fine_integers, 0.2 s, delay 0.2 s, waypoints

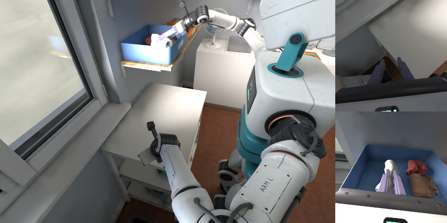R 630 -354 1236, 86 -7 -50, -8 -100 0, 13. L 489 218 917, 45 -27 -85, -52 -85 -1, 44. Base. Camera 254 578 1545, 27 -70 -66, -94 -34 -2
63020,-35373,123613,26857,-1108,15543,1345,48893,21755,91695,27812,-7857,7978,4368,0,0,0

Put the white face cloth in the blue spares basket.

63335,-32305,120859,28468,-1148,12440,819,48864,21729,91694,27822,-7850,7934,4367,-1,0,4
